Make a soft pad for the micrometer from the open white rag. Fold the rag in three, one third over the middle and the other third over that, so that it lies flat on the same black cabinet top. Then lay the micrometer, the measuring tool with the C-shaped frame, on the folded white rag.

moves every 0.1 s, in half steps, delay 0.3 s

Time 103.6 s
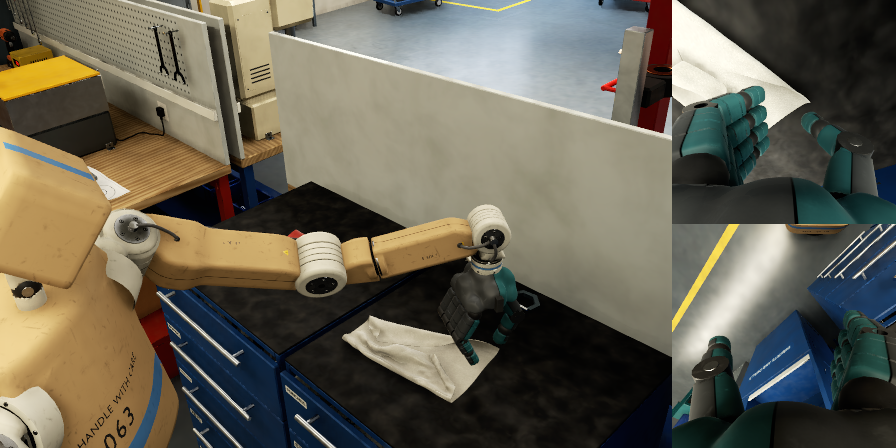C531 R547724354500600499507501600156t500404681i543593684m514593684r486593684l457593684e468687350 L563734515499600500598501521051t500540680i543464684m514464684r486464684l457464684e480677509

L496500507501474498500t500498500i500502500m500502500r500502500l500502500
L497500510501468498500t500496500i500502500m500502500r500502500l500502500
L496504511500466500500t500490498i500504499m500504499r500504499l500504499
L496502511500464500500t500499500i500501500m500501500r500501500l500501500
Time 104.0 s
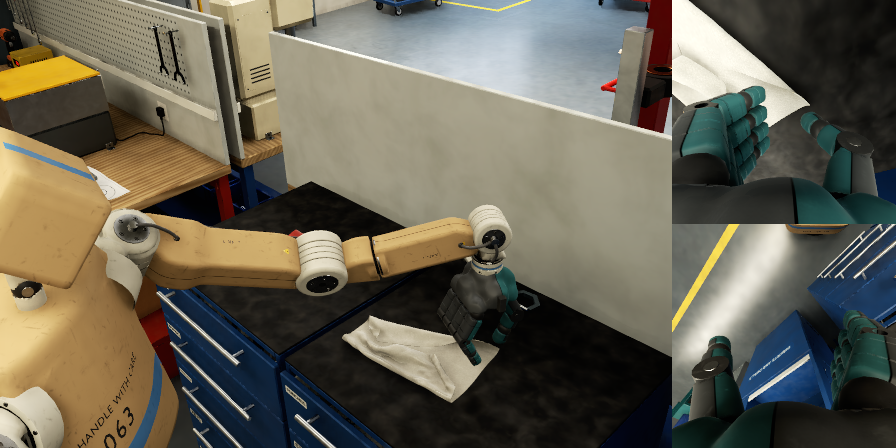C531 R547724354500600499507501600156t500404681i543593684m514593684r486593684l457593684e468687349 L563735516498600500596502529048t500539680i543465684m514465684r486465684l457465684e480676509

L495502509501462498500t500493498i500503499m500503499r500503499l500503499
L495502509501462498500t500499500i500501500m500501500r500501500l500501500
L494502510500464500500
L492498509500468500500t500492499i500503500m500503500r500503500l500503500
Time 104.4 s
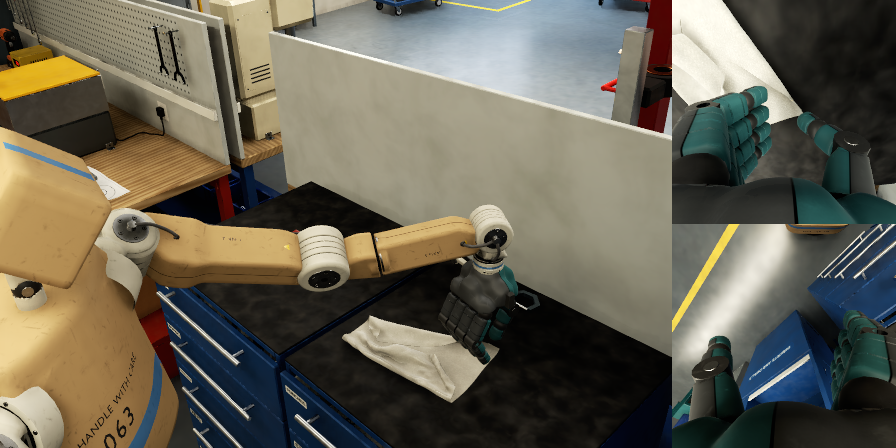C531 R547724354500600499507501600156t500404681i543593684m514593684r486593684l457593684e468687349 L564736519498600500585502552040t500533680i543467683m514467683r486467683l457467683e481673509

L490498506501472498500t500498501i500504501m500504501r500504501l500504501
L487498502501478498500
L484496500501486498500t500499500i500501500m500501500r500501500l500501500
L483494497501492498500t500492498i500503499m500503499r500503499l500503499
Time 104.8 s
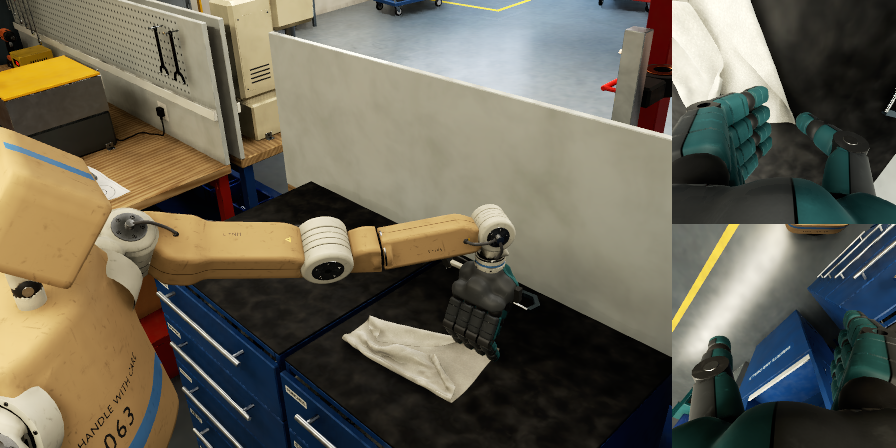C531 R547724354500600499507501600156t500404681i543593684m514593684r486593684l457593684e468687349 L566738522498600499568502573037t500531679i543469683m514469683r486469683l457469683e483667508

Lt500500501i500501500m500501500r500501500l500501500
Lt500502501
hold
hold
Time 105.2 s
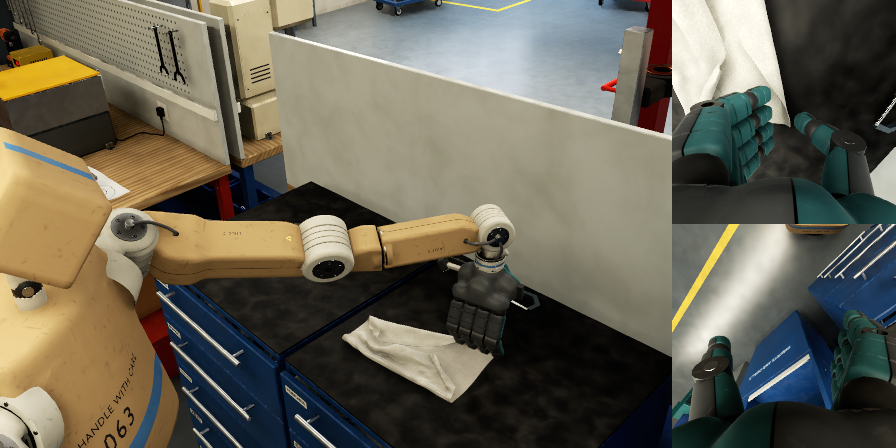C531 R547724354500600499507501600156t500404681i543593684m514593684r486593684l457593684e468687349 L566738523499600500559501581032t500529680i543472684m514472684r486472684l457472684e483667508

hold
L484496495
L484500495498502499500
L484504495
L481504493
L479504492
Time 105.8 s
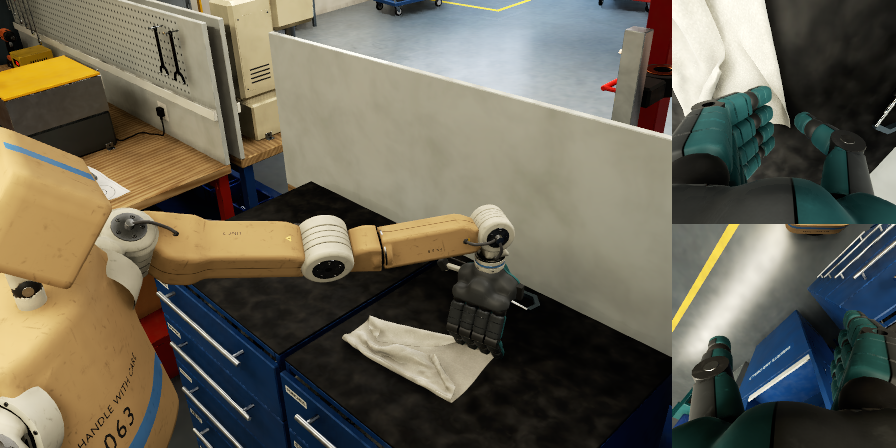C531 R547724354500600499507501600156t500404681i543593684m514593684r486593684l457593684e468687349 L566739523499600500559501581031t500530680i543473684m514473684r486473684l457473684e484667508

L480506495
L482502494
hold
hold
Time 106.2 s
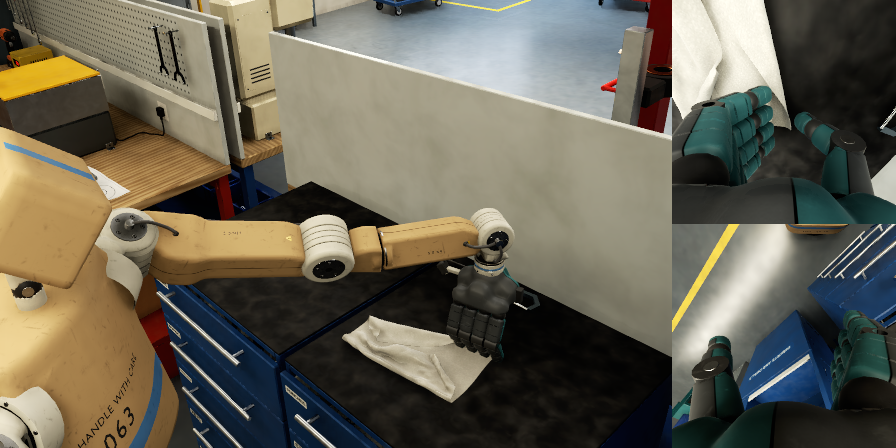C531 R547724354500600499507501600156t500404681i543593684m514593684r486593684l457593684e468687349 L566741523499600499560501580031t500530680i543473684m514473684r486473684l457473684e483667508

hold
L481494496
hold
hold
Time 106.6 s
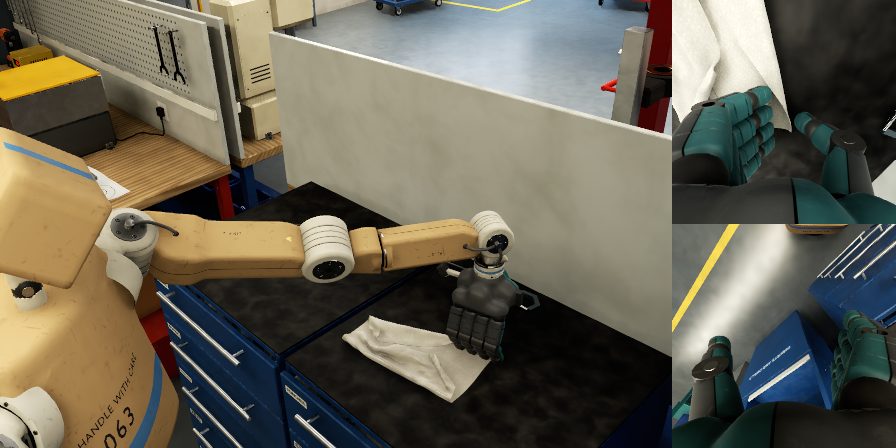C531 R547724354500600499507501600156t500404681i543593684m514593684r486593684l457593684e468687349 L566742523499600499560501580031t500530680i543473684m514473684r486473684l457473684e484667507

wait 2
L480494495501498498500
L474496494
L475500495
L484502495
L490502494
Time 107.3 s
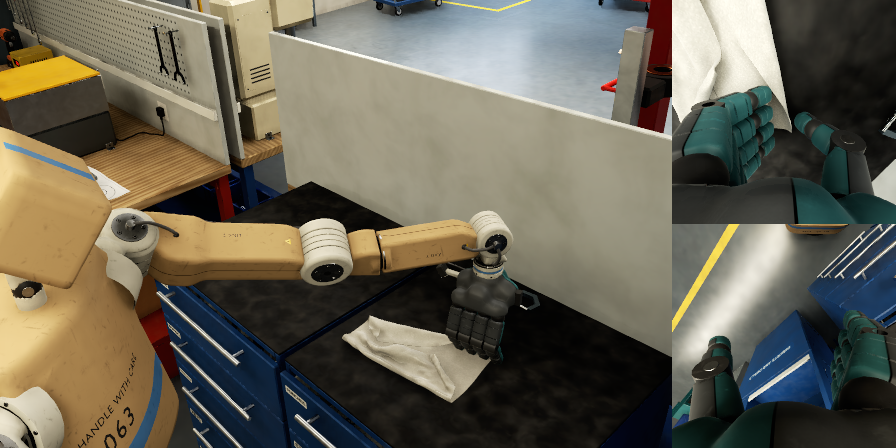C531 R547724354500600499507501600156t500404681i543593684m514593684r486593684l457593684e468687349 L566742523499600499559501581031t500530680i543473684m514473684r486473684l457473684e483669508

L488502493
L489494496
hold
R496496500
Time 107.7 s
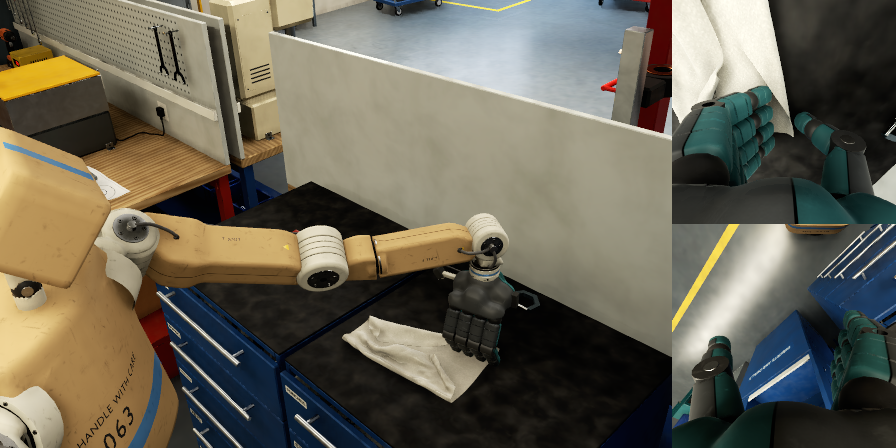C531 R547724354500600499507501600156t500404681i543593684m514593684r486593684l457593684e468687349 L564743523500600499559501581031t500530680i543473684m514473684r486473684l457473684e481674510

hold
hold
hold
hold
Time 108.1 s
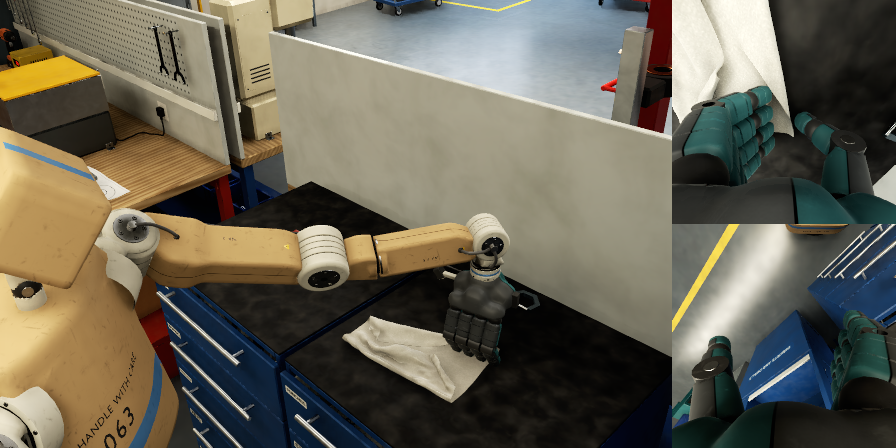C531 R547724354500600499507501600156t500404681i543593684m514593684r486593684l457593684e468687350 L564743523500600499559501581031t500530680i543473684m514473684r486473684l457473684e481673510

L489498496
L489500496
L489502496
Li500501500
L488504493t500495498i500503499m500503499r500503499l500503499
L486504492t500489497i500505499m500505499r500505499l500505499
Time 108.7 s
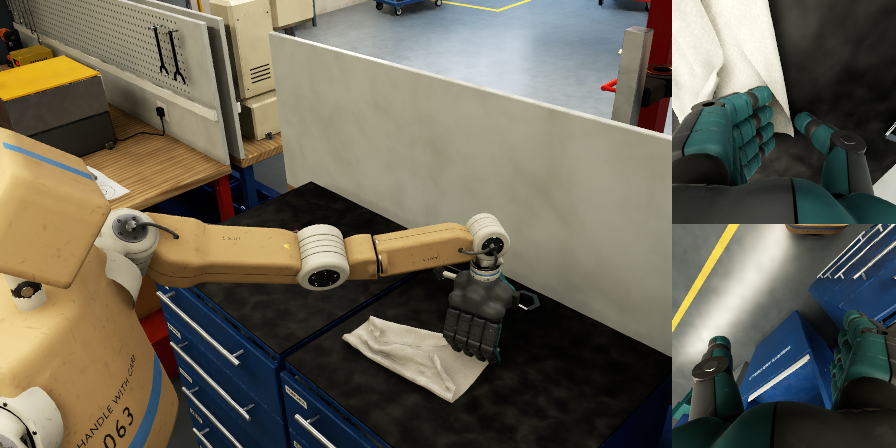C531 R547724354500600499507501600156t500404681i543593684m514593684r486593684l457593684e468687350 L564743523500600499559501581031t500530680i543473684m514473684r486473684l457473684e481673509

L485504491t500482494i500508498m500508498r500508498l500508498
L485502491t500483494i500507498m500507498r500507498l500507498
L485502491t500482493i500508498m500508498r500508498l500508498
L485500494t500487495i500507498m500507498r500507498l500507498
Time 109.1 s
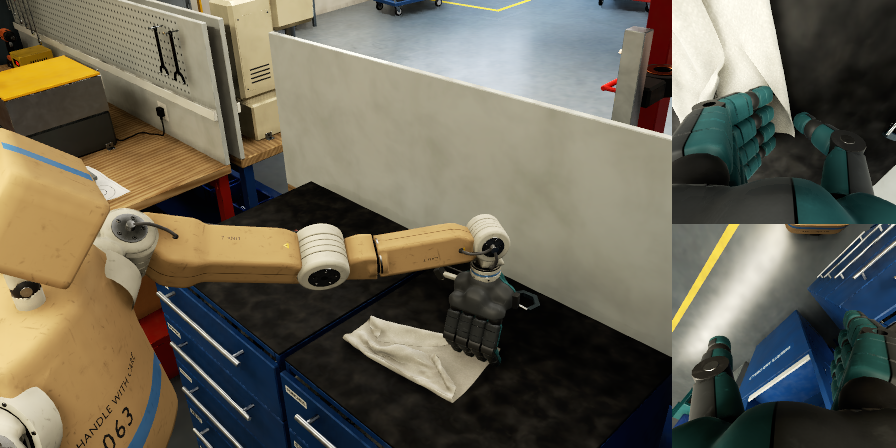C531 R547724354500600499507501600156t500404681i543593684m514593684r486593684l457593684e468687350 L564744522499600500559501581026t500527679i543475683m514475683r486475683l457475683e482673509

L485500494t500490497i500506499m500506499r500506499l500506499
L486502492i500505499m500505499r500505499l500505499
L486502492t500495499i500504500m500504500r500504500l500504500
L486502492t500494499i500504500m500504500r500504500l500504500
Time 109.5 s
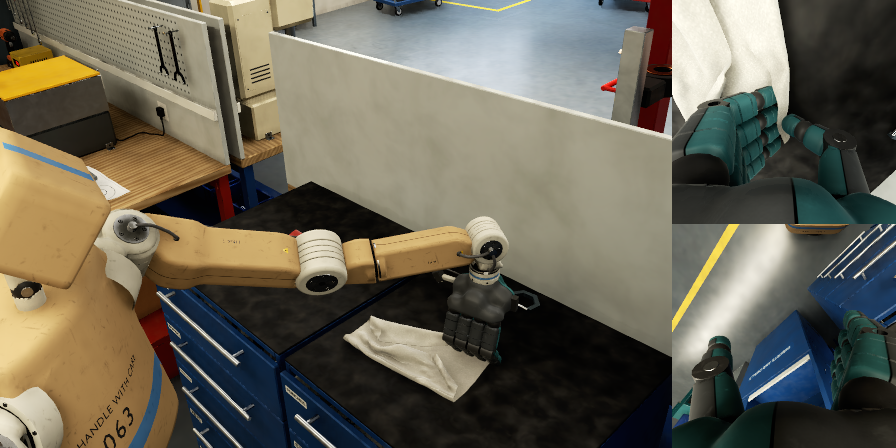C531 R547724354500600499507501600156t500404681i543593684m514593684r486593684l457593684e468687350 L563744521499600499559501581000t500509673i543484681m514484681r486484681l457484681e480676510

L486504492
L488504493t500493497i500505499m500505499r500505499l500505499
Lt500492497
Li500505499m500505499r500505499l500505499
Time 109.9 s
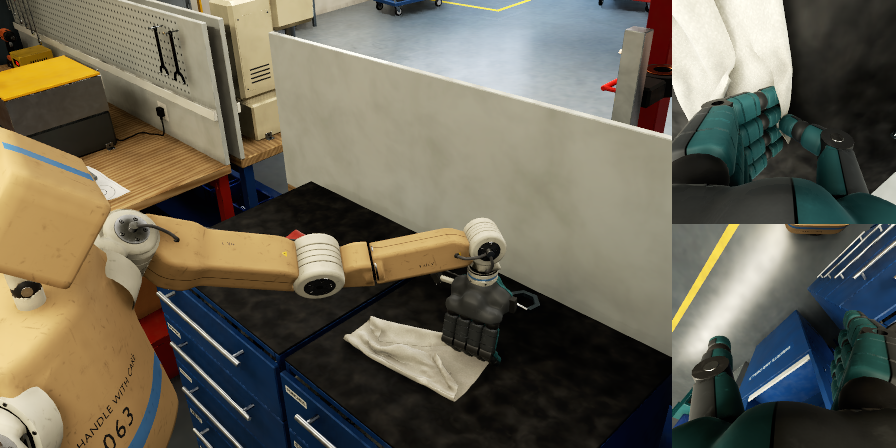C531 R547724354500600499507501600156t500404681i543593684m514593684r486593684l457593684e468687350 L563744520500600500559500581000t500507673i543487681m514487681r486487681l457487681e479678510

Lt500491497i500505499m500505499r500505499l500505499
hold
Lt500490496i500506498m500506498r500506498l500506498
hold
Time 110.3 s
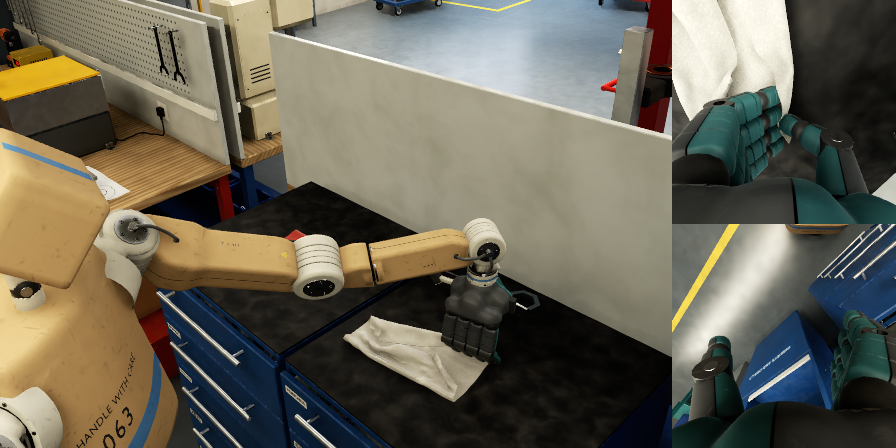C531 R547724354500600499507501600156t500404681i543593684m514593684r486593684l457593684e468687350 L562744520499600500559501581000t500507674i543488681m514488681r486488681l457488681e479679510

L490504497
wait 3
L490502497
L490494494499500497500
L486484492
L485468491499502495500
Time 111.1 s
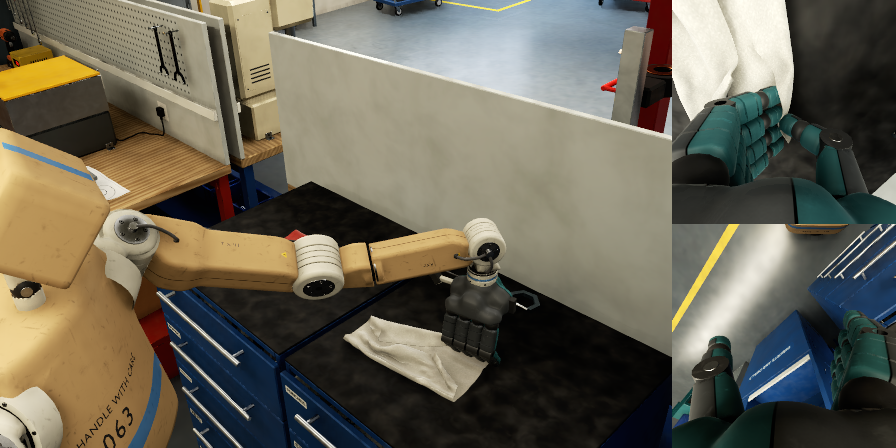C531 R547724354500600499507501600156t500404681i543593684m514593684r486593684l457593684e468687350 L562744519499600500559501581000t500507675i543488682m514488682r486488682l457488682e479679510

L484456488499504495500
L479456481497504494500r500507498
L472460472497506494500m500507498
L465470465496506491500i500507498
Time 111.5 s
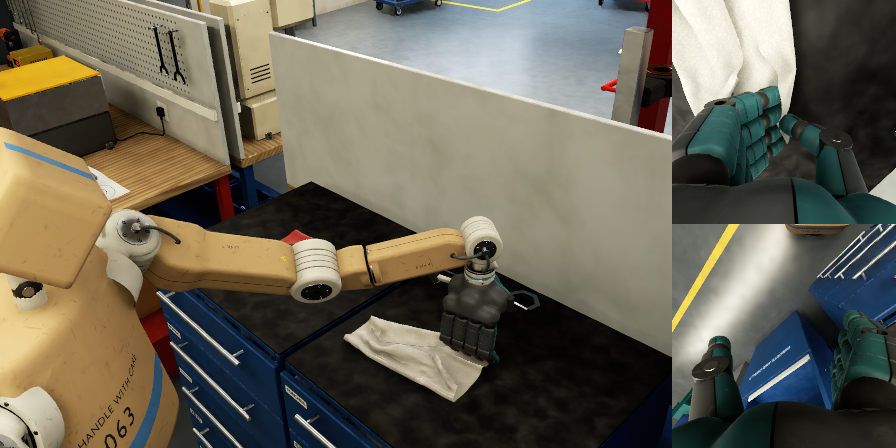C531 R547724354500600499507501600156t500404681i543593684m514593684r486593684l457593684e468687350 L561741518501600499560500580000t500507675i543488682m514488682r486488682l457488682e476683512

L462480461496506491500l500507498
L461490460495508492500t500489495
L462496459495508492500
L462504459497508494500t500488495i500507497m500507497r500507497
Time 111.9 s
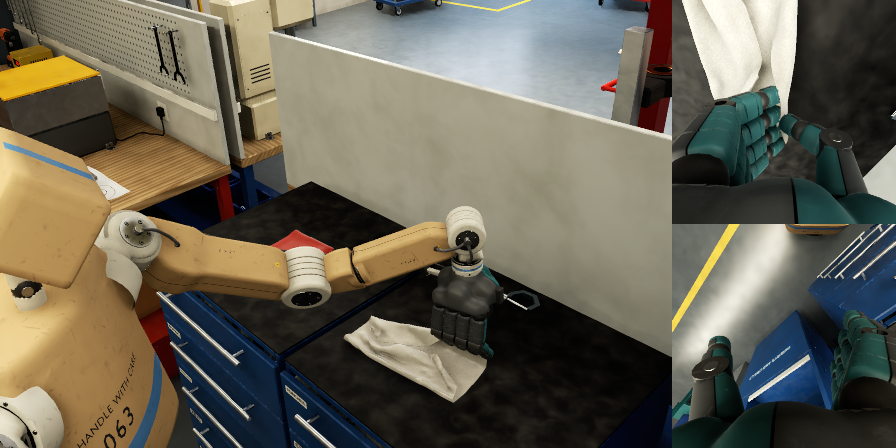C531 R547724354500600499507501600156t500404681i543593684m514593684r486593684l457593684e468687349 L556733513508600498563497578000t500507675i543488682m514488682r486488682l457488682e471690517

L461510460498506496500l500507497
L466516464497506498500
L470518468497506498500
L478514475498504499500
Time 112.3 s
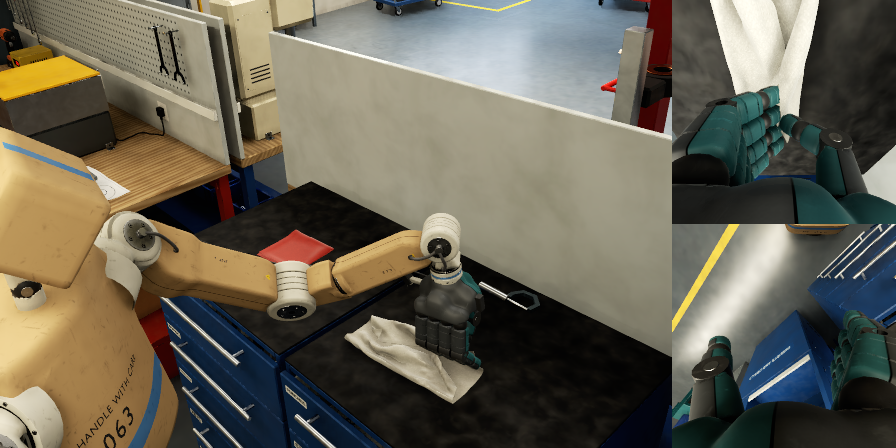C531 R547724354500600499507501600156t500404681i543593684m514593684r486593684l457593684e468687350 L549733505514599495567494574000t500507675i543489682m514489682r486489682l457489682e463699518

L482508483500504500500
L489502491500502500500
L493500496
hold
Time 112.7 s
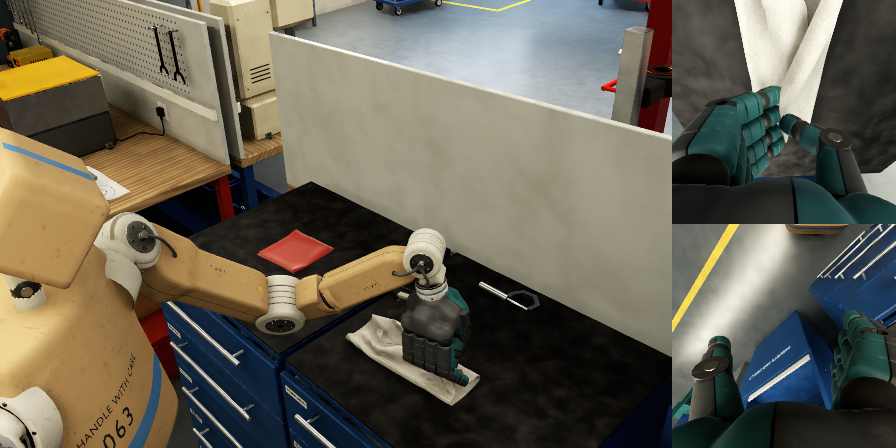C531 R547724354500600499507501600156t500404681i543593684m514593684r486593684l457593684e468687350 L543737499516599493569494572000t500507675i543489682m514489682r486489682l457489682e458706517

hold
hold
hold
hold
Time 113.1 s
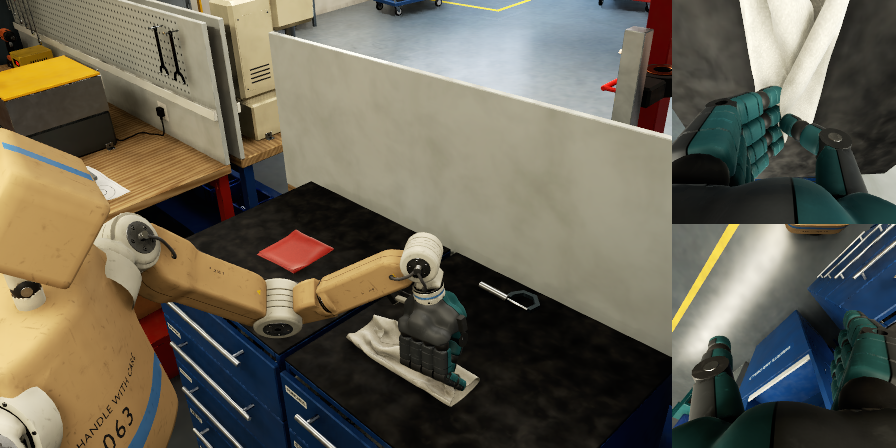C531 R547724354500600499507501600156t500404681i543593684m514593684r486593684l457593684e468687350 L542738498516599493570494571000t500507675i543489682m514489682r486489682l457489682e457707516

hold
hold
hold
hold
hold
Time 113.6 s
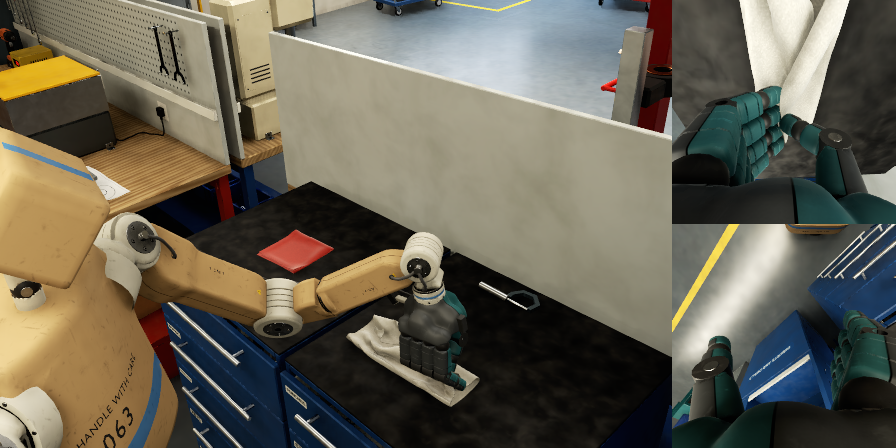C531 R547724354500600499507501600156t500404681i543593684m514593684r486593684l457593684e468687350 L542738498516599493570494571000t500507675i543489682m514489682r486489682l457489682e457707516

hold
hold
hold
hold
hold
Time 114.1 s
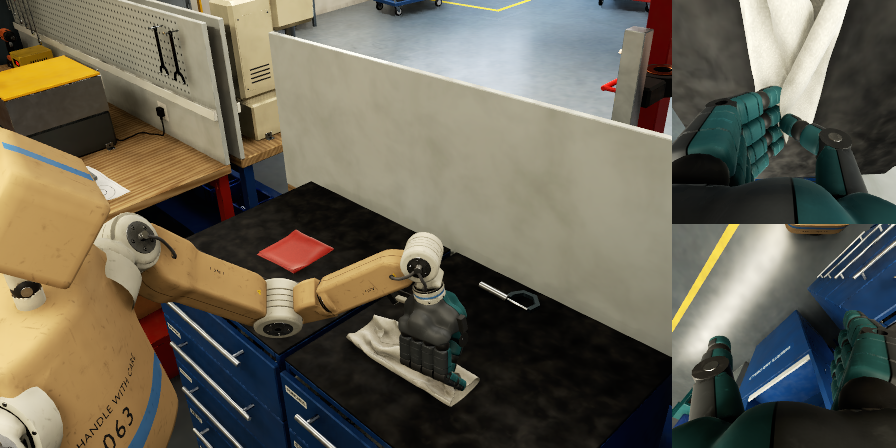C531 R547724354500600499507501600156t500404681i543593684m514593684r486593684l457593684e468687350 L542738498516599493570494571000t500507675i543489682m514489682r486489682l457489682e457707516

hold
hold
hold
hold
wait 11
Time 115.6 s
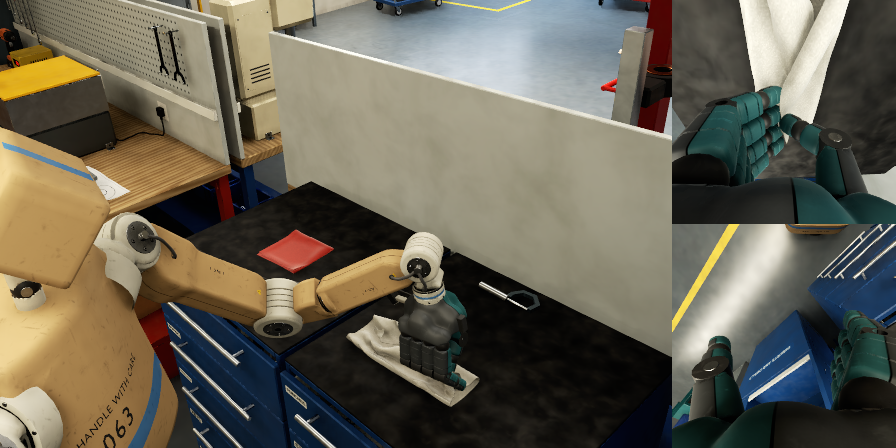C531 R547724354500600499507501600156t500404681i543593684m514593684r486593684l457593684e468687350 L542738498516599493570494571000t500507675i543489682m514489682r486489682l457489682e457707516

hold
hold
hold
hold
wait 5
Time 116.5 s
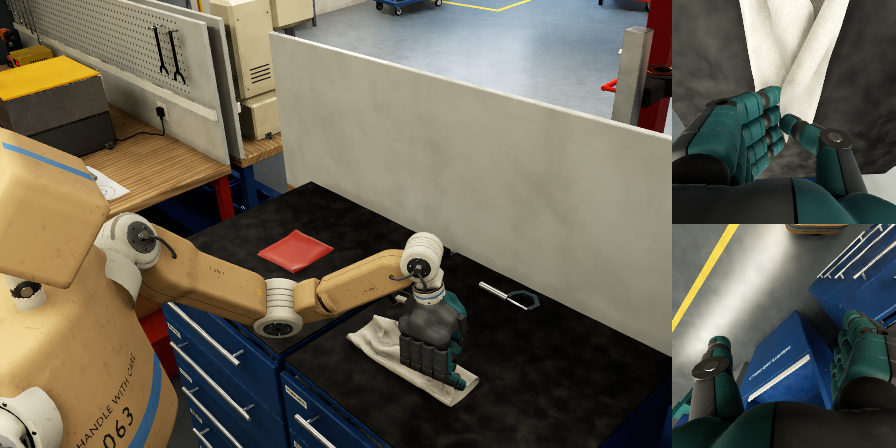C531 R547724354500600499507501600156t500404681i543593684m514593684r486593684l457593684e468687350 L542738498516599493570494571000t500507675i543489682m514489682r486489682l457489682e457707516

hold
hold
hold
hold
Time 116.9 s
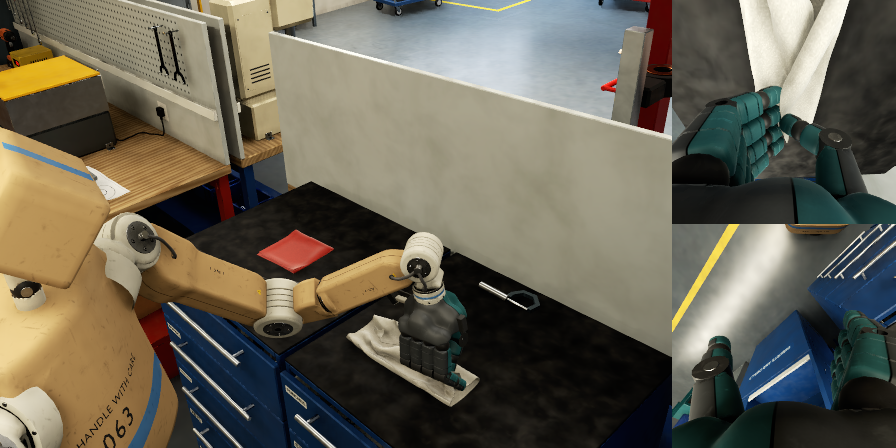C531 R547724354500600499507501600156t500404681i543593684m514593684r486593684l457593684e468687350 L542738498516599493570494571000t500507675i543489682m514489682r486489682l457489682e457707516

hold
hold
hold
L495496492493498500500
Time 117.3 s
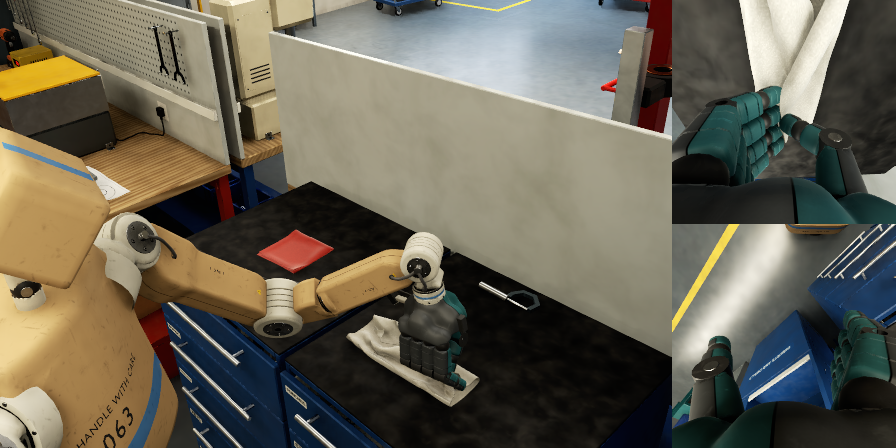C531 R547724354500600499507501600156t500404681i543593684m514593684r486593684l457593684e468687350 L542738498516599493570494571000t500507675i543489682m514489682r486489682l457489682e457707516

L492496486485496502500
L490498485482496503500
L491498488483496501500
L492496493t500495498i500503498m500503498r500503498l500503498
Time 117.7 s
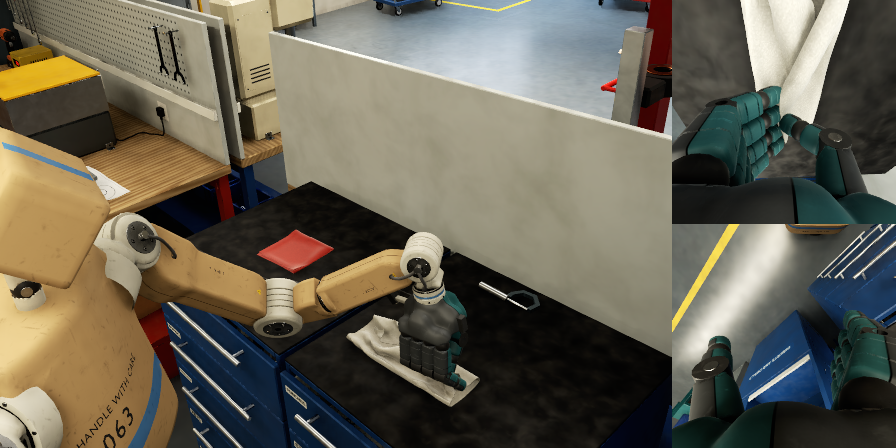C531 R547724354500600499507501600156t500404681i543593684m514593684r486593684l457593684e468687350 L542738497515598491570496572000t500507675i543489682m514489682r486489682l457489682e457707517

L496494495496500500500t500508502i500495500m500495500r500495500l500495500
Lt500518505i500490501m500490501r500490501l500490501
Lt500520505i500490501m500489501r500489501l500490501
Lm500492501r500492501
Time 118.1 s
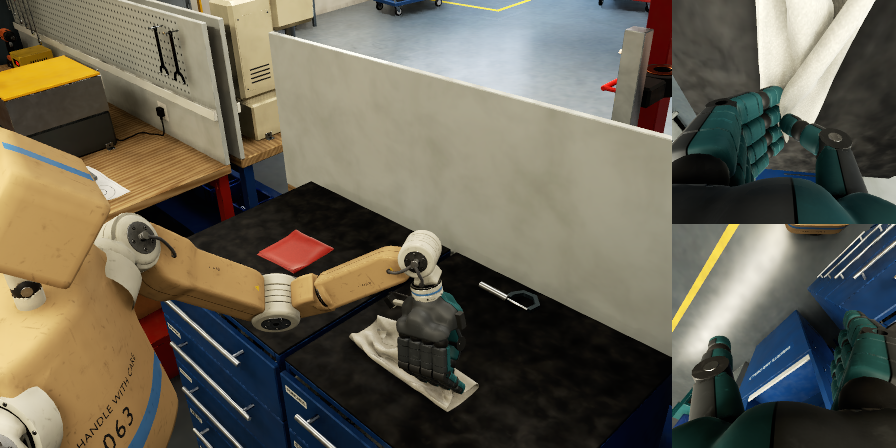C531 R547724354500600499507501600156t500404681i543593684m514593684r486593684l457593684e468687350 L540738495514597481568504574000t500507675i543488682m514488682r486488682l457488682e455707520

Lt500508502m500497500r500497500
Lm500499500r500499500
L497496498500498500500
L494498494496498502500
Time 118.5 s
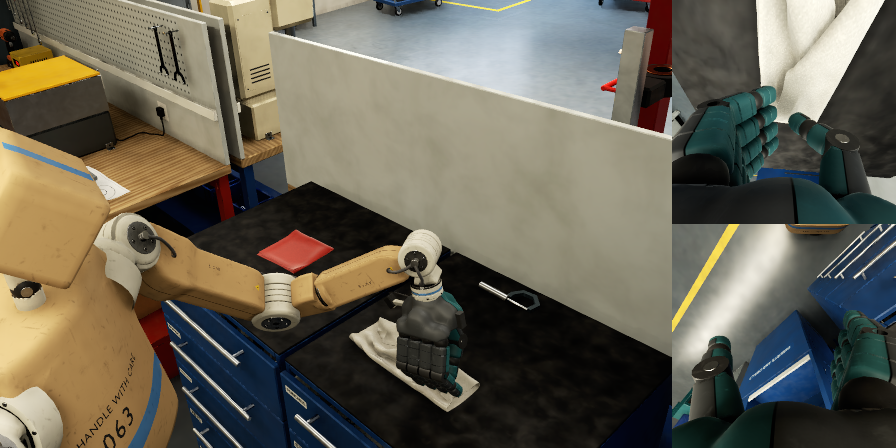C531 R547724354500600499507501600156t500404681i543593684m514593684r486593684l457593684e468687350 L540738494514597480568505573019t500522679i543478683m514478683r486478683l457478683e455706520

L490498489492498505500
L488498486491496504500
L486498485490496506500
L484498484490496506500
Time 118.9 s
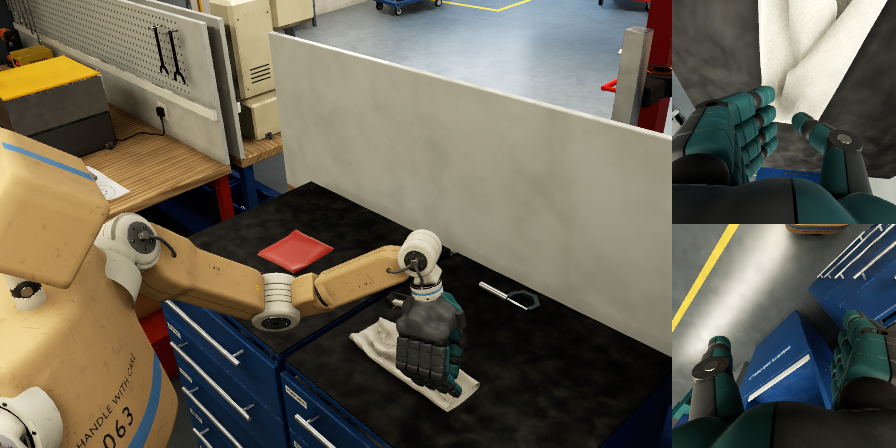C531 R547724354500600499507501600156t500404681i543593684m514593684r486593684l457593684e468687350 L540738494514597480567506574022t500525680i543477683m514477683r486477683l457477683e455706521

L483498481491496507500
L479500473491496507500
L474500469493496508500
L472500469495496509500
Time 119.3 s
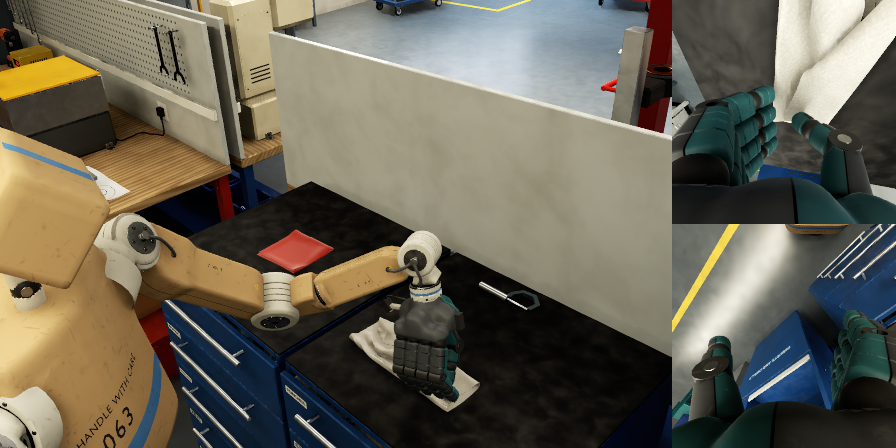C531 R547724354500600499507501600156t500404681i543593684m514593684r486593684l457593684e468687350 L538738491510596473565514575023t500525680i543477683m514477683r486477683l457477683e455707521

L475494471494498506500
L477476480497500498500
L481458493501504491500t500501500i500499500m500499500r500499500l500499500
L483448513506510485500
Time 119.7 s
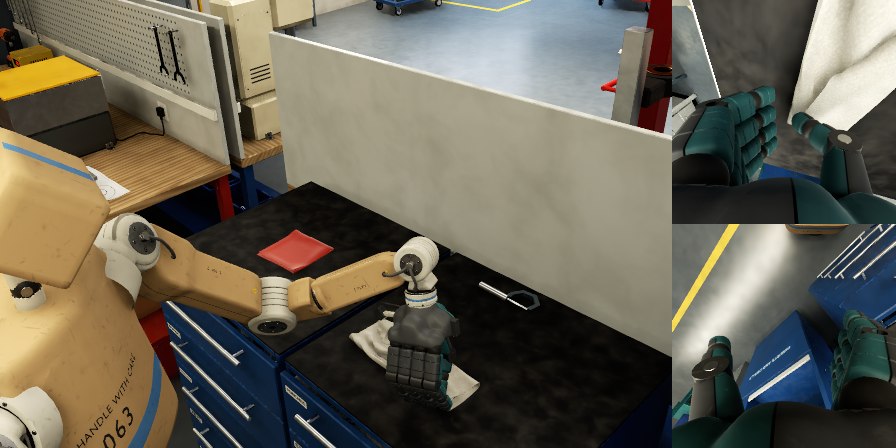C531 R547724354500600499507501600156t500404681i543593684m514593684r486593684l457593684e468687350 L533739485506595468561522576023t500525680i543477683m514477683r486477683l457477683e453709520

L483452532513512482500t500503500i500497500m500497500r500497500l500497500
L483470560519514483500t500503500
L482488582524518486500t500503500
L480498593525518489500t500504500i500497500m500497500r500497500l500497500
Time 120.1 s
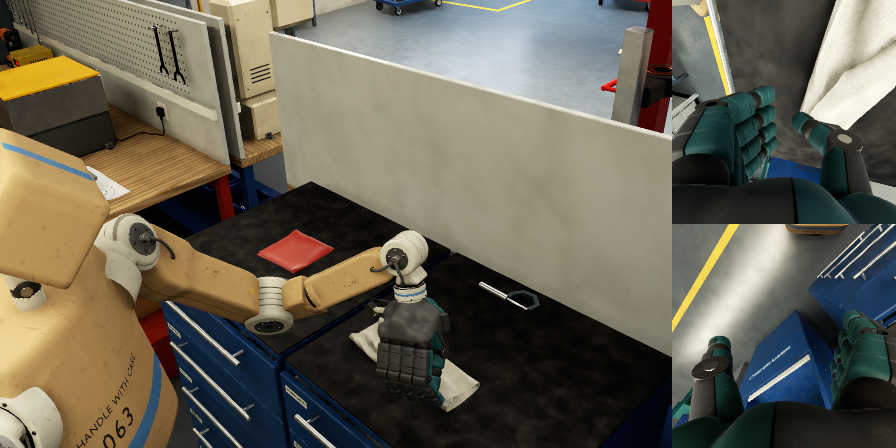C531 R547724354500600499507501600156t500404681i543593684m514593684r486593684l457593684e468687350 L529732484511594469565517574023t500526680i543477683m514477683r486477683l457477683e451709522

L476498595524518491500t500503500i500498500m500498500r500498500l500498500
L471498597524520495500t500503500i500497500m500497500r500497500l500497500
L465500595522522502500
L460500595517522510500t500502500
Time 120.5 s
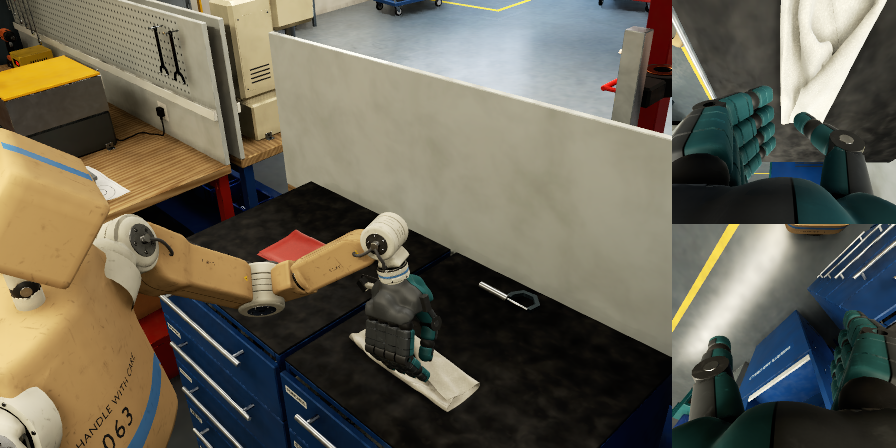C531 R547724354500600499507501600156t500404681i543593684m514593684r486593684l457593684e468687350 L526729500518597482574498567029t500529680i543474683m514474683r486474683l457474683e445706534

L456502590514522515500
L458502579511520516500
L461502570509518517500
L469500552506514513500
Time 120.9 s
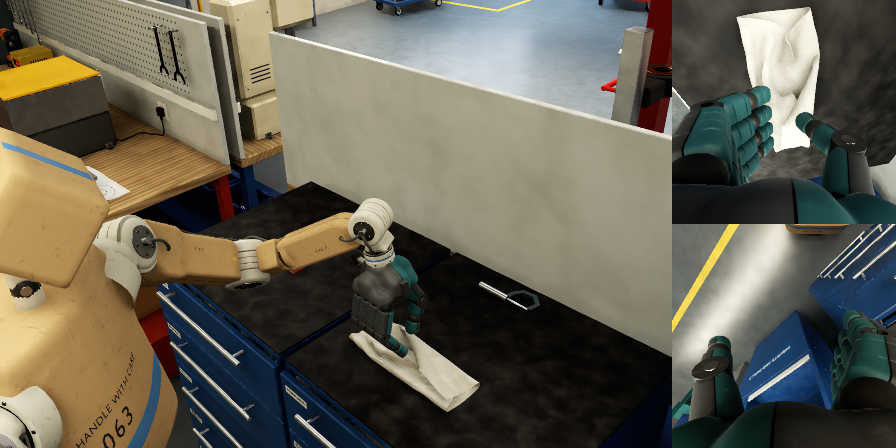C531 R547724354500600499507501600156t500404681i543593684m514593684r486593684l457593684e468687350 L519729521516599494584490553034t500531681i543471684m514471684r486471684l457471684e437699548

L478498533506508510500
L488498516504504505500
hold
L497496498
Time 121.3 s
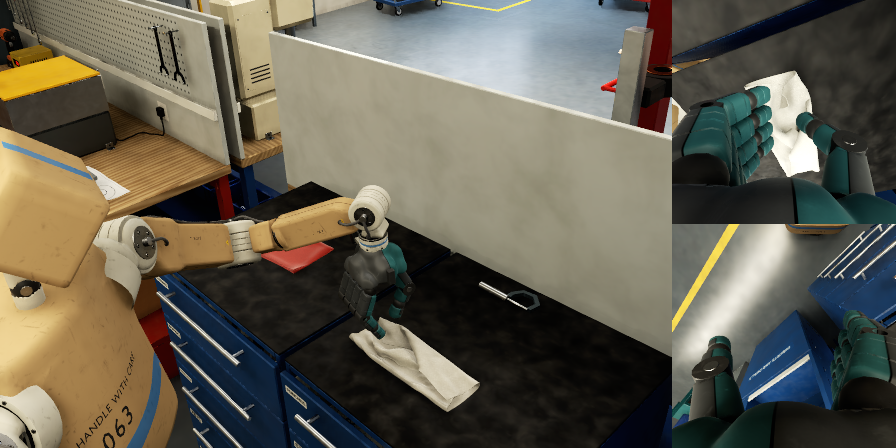C531 R547724354500600499507501600156t500404681i543593684m514593684r486593684l457593684e468687349 L512731537504600499591497540035t500532681i543471684m514471684r486471684l457471684e432692555

hold
L497496498500500500500t500497500i500503500m500503500r500503500l500503500
L499506497499506502500t500496499i500501500m500501500r500501500l500501500
L500516496501514503500t500491497i500504499m500504499r500504499l500504499
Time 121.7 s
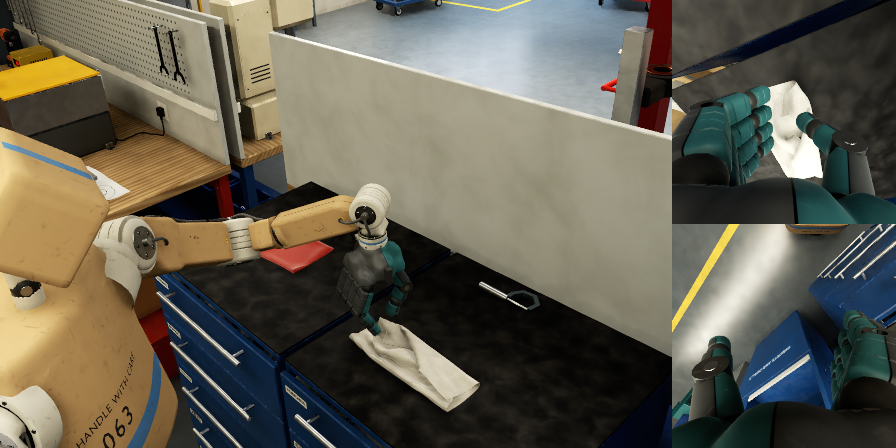C531 R547724354500600499507501600156t500404681i543593684m514593684r486593684l457593684e468687349 L511731539502600500592498538035t500532681i543471684m514471684r486471684l457471684e432691556

L503522495501518503500t500495500i500504500m500504500r500504500l500504500
L505524496501516503500t500496499i500502500m500502500r500502500l500502500
L502524497500510504500t500489497i500505499m500505499r500505499l500505499
L498522496499504506500t500501500i500499500m500499500r500499500l500499500
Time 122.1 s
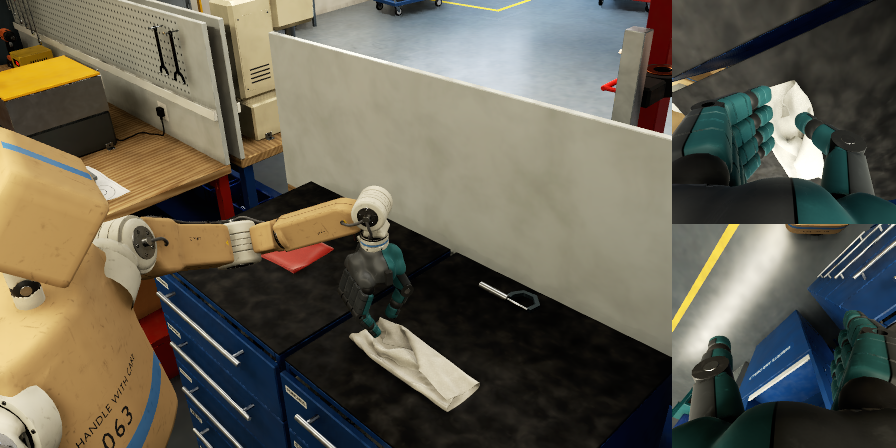C531 R547724354500600499507501600156t500404681i543593684m514593684r486593684l457593684e468687349 L511733539500600500594500534031t500529680i543473683m514473683r486473683l457473683e433693554

L497518498t500494498i500503499m500503499r500503499l500503499
L497516498498500503500t500503502i500501501m500501501r500501501l500501501
L497508498t500498500i500501500m500501500r500501500l500501500
Lt500492498i500503499m500503499r500503499l500503499
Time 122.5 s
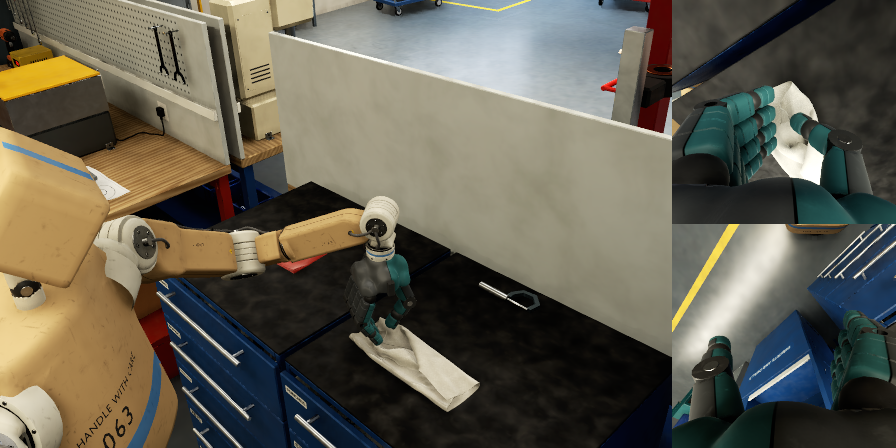C531 R547724354500600499507501600156t500404681i543593684m514593684r486593684l457593684e468687349 L512739539496600499597504526020t500522678i543477683m514477683r486477683l457477683e435697550

L496494500t500483494i500507498m500507498r500507498l500507498
L494496499t500481492i500509497m500509497r500509497l500509497
L492496498t500484493i500508498m500508498r500508498l500508498
L492496498t500489496i500506499m500506499r500506499l500506499
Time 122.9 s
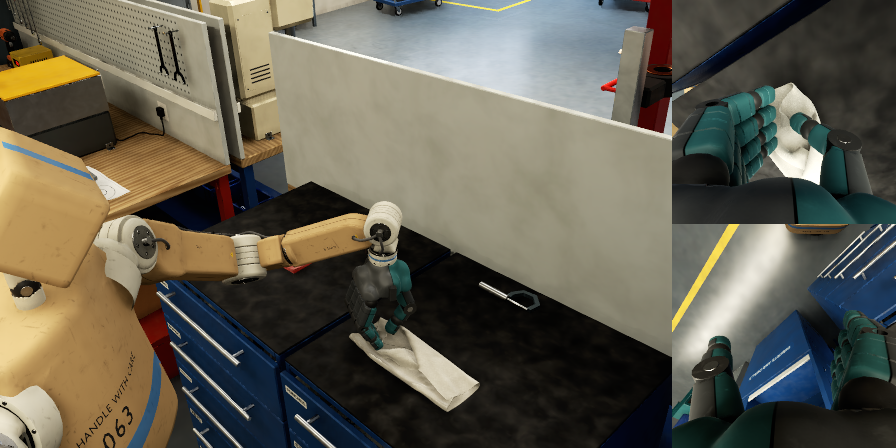C531 R547724354500600499507501600156t500404681i543593684m514593684r486593684l457593684e468687349 L512742538495600498597506526018t500521679i543478683m514478683r486478683l457478683e436698549

L492496498t500493498i500504499m500504499r500504499l500504499
L492496498i500504500m500504500r500504500l500504500
L492494498t500494498i500505499m500505499r500505499l500505499
L492494498
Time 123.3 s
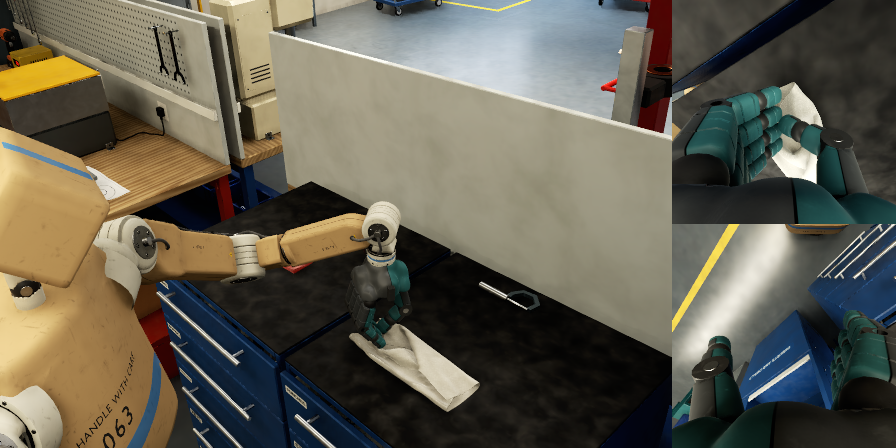C531 R547724354500600499507501600156t500404681i543593684m514593684r486593684l457593684e468687349 L511742538495600498597505526000t500505672i543487681m514487681r486487681l457487681e435698550

L493496496t500493498i500505499m500505499r500505499l500505499
L493496496
L493496496t500492497
Li500506498m500506498r500506498l500506498
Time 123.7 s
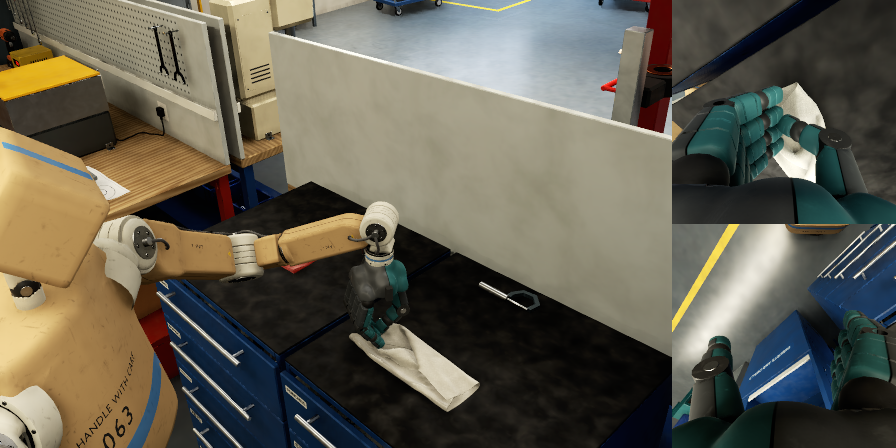C531 R547724354500600499507501600156t500404681i543593684m514593684r486593684l457593684e468687349 L510741538495600498597505526000t500504673i543488681m514488681r486488681l457488681e434698550

Lt500491496
hold
Li500506498m500506498r500506498l500506498
hold
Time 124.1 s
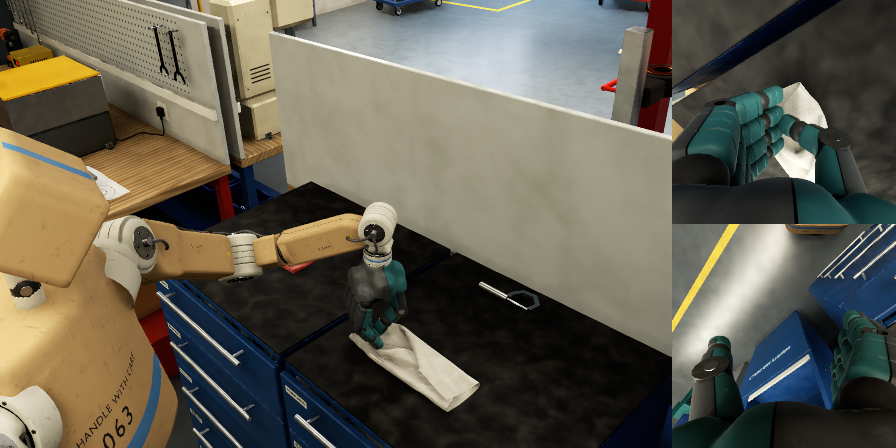C531 R547724354500600499507501600156t500404681i543593684m514593684r486593684l457593684e468687349 L509742538495600498597505526000t500504674i543489682m514489682r486489682l457489682e433698550

hold
hold
Lt500490496i500506498m500506498r500506498l500506498
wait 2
Li500507497m500507497r500507497l500507497
Lt500489495
hold
L496494500501500498500
L493486500502504497500r500508497
L487480499503508495500
L481478500502512492500i500508497m500508497
L476482502501514494500
L471490502500514496500
